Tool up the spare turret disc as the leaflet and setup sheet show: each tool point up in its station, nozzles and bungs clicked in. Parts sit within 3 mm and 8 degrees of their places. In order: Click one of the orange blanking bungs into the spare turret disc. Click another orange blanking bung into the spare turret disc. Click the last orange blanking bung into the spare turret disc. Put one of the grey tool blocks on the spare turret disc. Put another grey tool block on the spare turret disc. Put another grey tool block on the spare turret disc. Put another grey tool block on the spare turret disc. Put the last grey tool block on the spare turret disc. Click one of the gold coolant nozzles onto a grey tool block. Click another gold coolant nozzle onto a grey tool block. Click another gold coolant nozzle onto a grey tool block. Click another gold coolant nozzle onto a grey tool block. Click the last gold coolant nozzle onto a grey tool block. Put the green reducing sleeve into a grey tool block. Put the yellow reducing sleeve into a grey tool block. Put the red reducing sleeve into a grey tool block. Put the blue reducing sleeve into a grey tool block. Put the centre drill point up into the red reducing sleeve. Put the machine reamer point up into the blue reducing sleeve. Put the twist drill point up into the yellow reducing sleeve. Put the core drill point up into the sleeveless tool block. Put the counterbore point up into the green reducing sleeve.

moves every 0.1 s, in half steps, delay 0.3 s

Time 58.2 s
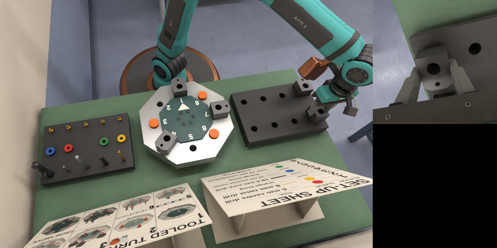C562 R619675358500600500402500478046

R438422483500528500500
R406448473500550500500
R392468469499570498500
R396478470497580500500
R406484470498586501500
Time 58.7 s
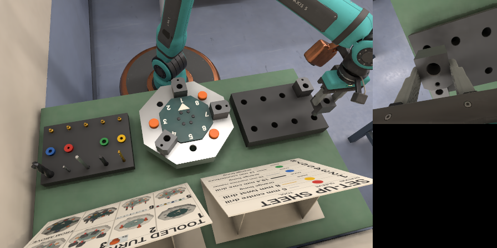C562 R609658355500600500400500493046

R411484469500588500500
R410482468500590500500
R406480470500590500500
R405482471500590500500
R405486471500588500500
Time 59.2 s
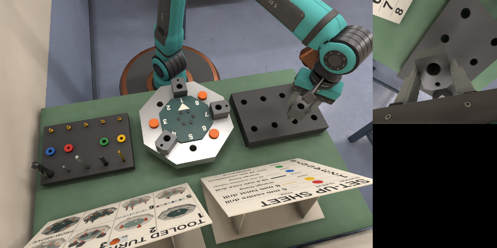C562 R588656347500600500418500557046

R406488470497588500500
R409490470498588501500
R409490470498590501500
R408486469500590500500
R406486470497588500500
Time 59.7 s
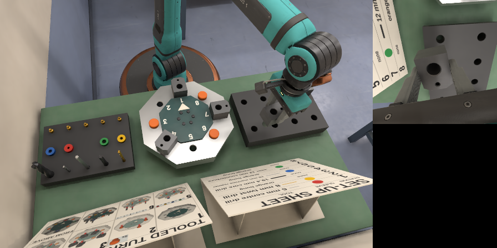C562 R567654340500600500475500597046

R406488470497588500500
R408488469498588501500
R408486469500590500500
R407486467500588500500
R405488469498588501500
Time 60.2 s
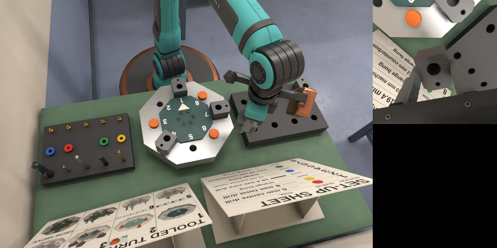C562 R546653332500600500545500589046

R400494468498586501500
R397500468498582501500
R404512470500564500500
R417522474500542500500
R446526484
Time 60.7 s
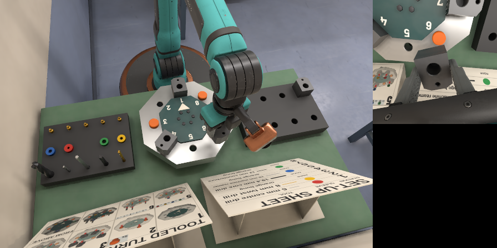C562 R524652324500600500592500540046

R472522494
R492510499500500503500
hold
hold
R500494503
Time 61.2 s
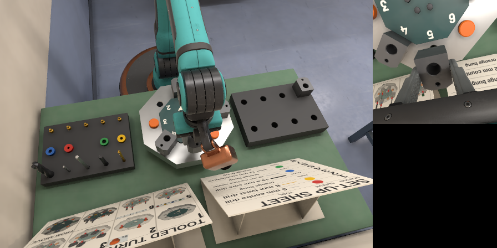C562 R512658320500600500598500522046

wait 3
R500496503
R500498503
R501500502
R501502502
R501502502
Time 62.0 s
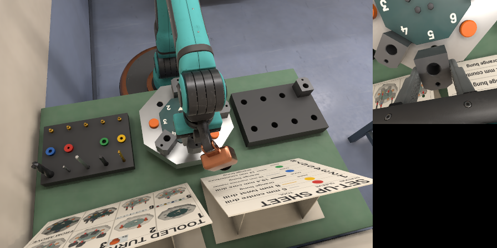C562 R512659320499600500598501522046

R500504503
R500510503
R500518503
R501522502
R501522502
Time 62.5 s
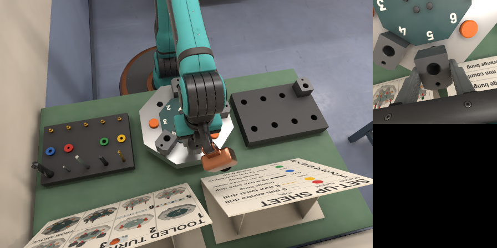C562 R513661321499600500598501522046

R501522502
R500520503
R498516501
R498512501
R498504501
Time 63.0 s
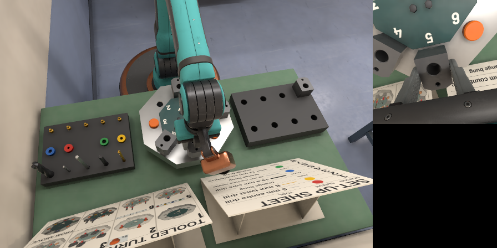C562 R513667320499600500598501522046

hold
hold
R498500501500500500514
hold
hold
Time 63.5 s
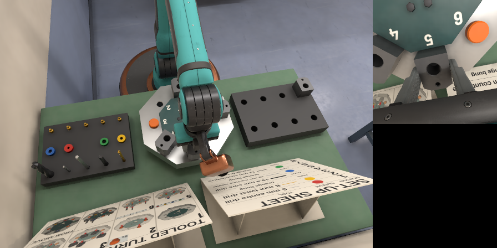C562 R513670320500600500598500522046

hold
R501492502
R501478502
R509462508
R521446519
R549448538
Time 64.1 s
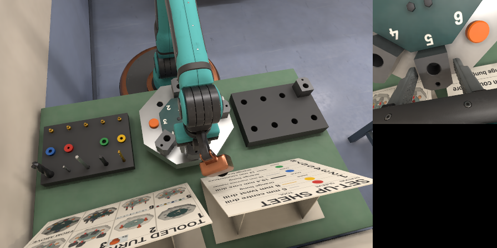C562 R513669320500600500598500522060

R584460556
R609482571
R618496577
R621504580
R625508579
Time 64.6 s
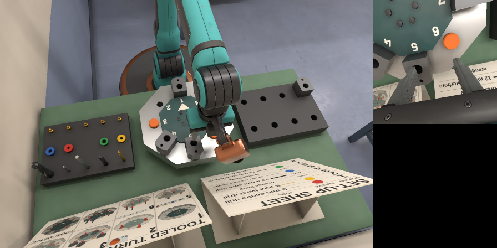C562 R526660329499600500598501522060

R628508579
R625508579
R623508576
R623510576
R624508577
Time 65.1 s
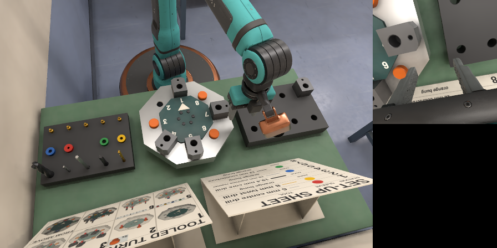C562 R554662347499600500598501522060

R625504582
R622502584
R622506584
R621508583
R621510577
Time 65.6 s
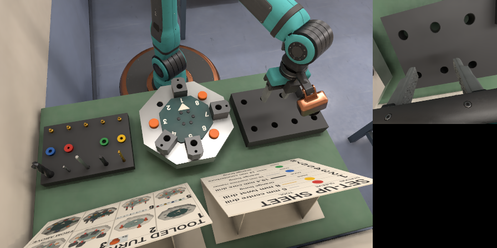C562 R582663366499600500598501522060

R609512569
R591520555
R563524539
R536526522
R516518510
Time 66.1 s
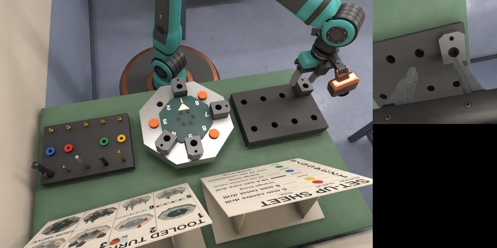C562 R608666382499600500598501522060

R504508505
hold
R500498503
hold
hold
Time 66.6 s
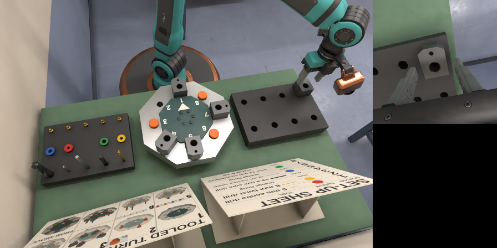C562 R613670385500600500598500522060

R497518503
R494534502
R494542502
R494534502
R496522501
R497510503499500498460
R498502501499500498460
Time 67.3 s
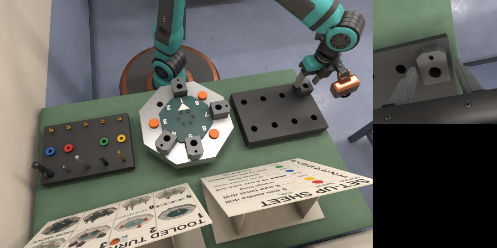C562 R612676385499600500598500522060

R497498503500500500460
R498498501500500500490
R498496501500500500490
R498484501500500500490
R500470503
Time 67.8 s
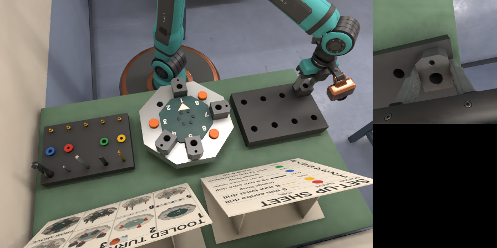C562 R612679385500600500598500522046

R498442504
R495420504
R483404501
R462406497
R423422488500494500500
R389442477500488500500
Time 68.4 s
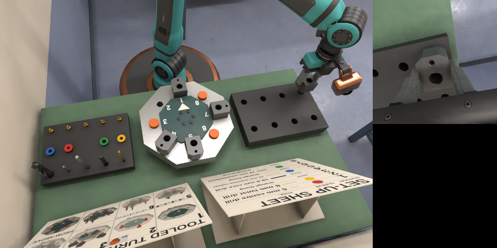C562 R612667385500600500598500522046

R362460472500480500500
R351468474498474501500
R348472474498472501500
R351472474498472501500
R350472477500472500500
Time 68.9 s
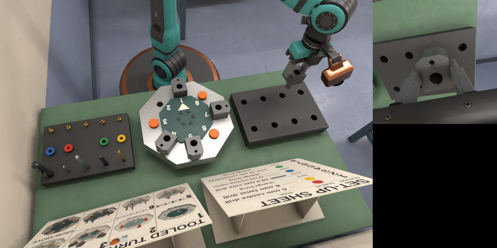C562 R587656380500600500595500533046

R350474480500470500500
R348476481498470501500
R350480480498472501500
R352480478498472501500
R353480480500472500500
